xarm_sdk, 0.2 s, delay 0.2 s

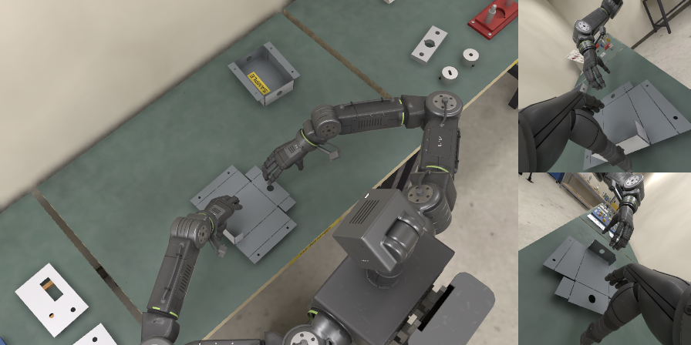R 440 -165 937, 5 13 -99, 37 92 14, 81, tips 12 -10 103, 17 89 104, 3 90 105, -10 90 102, -24 88 86. L 455 45 961, 2 -14 -99, -14 98 -14, 81, tips 17 10 104, 18 -89 104, 3 -90 105, -10 -91 102, -25 -88 85. Base. Camera -41 461 2469, 31 -34 -89, -75 -66 -1
right.set_servo_cartesian([439.5, -165.4, 936.8, 172.2, 0.1, 158.4])
right.set_gripper_position(850)
right.move_thumb(12.1, -10.2, 103.2)
right.move_index(17.4, 88.9, 104.3)
right.move_middle(3.0, 89.5, 105.0)
right.move_ring(-10.5, 89.7, 102.3)
right.move_little(-23.7, 87.9, 85.8)
left.set_servo_cartesian([454.7, 44.6, 960.8, -171.9, -0.2, -171.9])
left.set_gripper_position(850)
left.move_thumb(16.6, 9.7, 103.7)
left.move_index(17.7, -89.2, 104.0)
left.move_middle(3.2, -90.4, 105.1)
left.move_ring(-10.3, -90.7, 102.1)
left.move_little(-24.6, -88.4, 85.4)
base.move(0.0, 0.0, 0.0)

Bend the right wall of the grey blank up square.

right.set_servo_cartesian([428.6, -209.2, 915.2, 168.4, 4.2, 154.5])
right.move_thumb(12.2, -10.4, 103.7)
right.move_index(17.4, 88.9, 104.5)
right.move_middle(2.9, 89.1, 105.4)
right.move_ring(-10.4, 89.8, 102.3)
right.move_little(-23.7, 88.1, 85.8)
left.set_servo_cartesian([465.7, 2.6, 951.1, -178.3, -0.3, -174.5])
left.set_gripper_position(691)
left.move_thumb(12.2, 1.7, 104.4)
left.move_index(17.6, -79.1, 105.0)
left.move_middle(3.3, -75.8, 105.1)
left.move_ring(-10.4, -75.8, 102.2)
left.move_little(-23.7, -77.7, 90.4)
base.move(0.1, 0.1, 0.0)
